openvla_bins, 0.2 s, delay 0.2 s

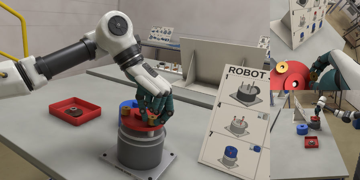R 41 68 529, -8 94 33, 94 18 -28, 14, tips 12 32 123, 23 62 125, 5 61 124, -10 43 56, -22 42 51. Base. Camera 387, 8 -94 -33

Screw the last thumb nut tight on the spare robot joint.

128 128 128 128 128 128 55 126 123 128 128 133 128 128 132 128 128 128 128 128 128 128 128 128 128
